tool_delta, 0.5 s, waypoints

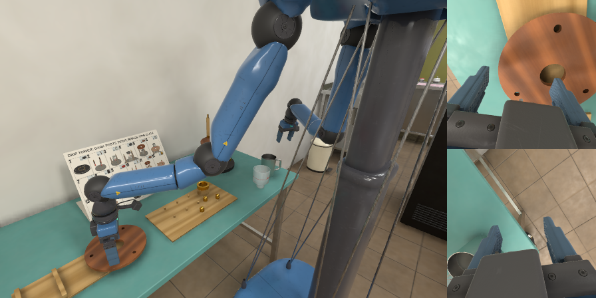R 363 496 1259, -9 97 24, 93 0 36, 65. L -340 588 535, 0 100 0, -39 0 92, 94. Base. Camera 662, 0 41 91, 100 -1 0

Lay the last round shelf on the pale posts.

R500500500 L500501539500500500500 B500500500
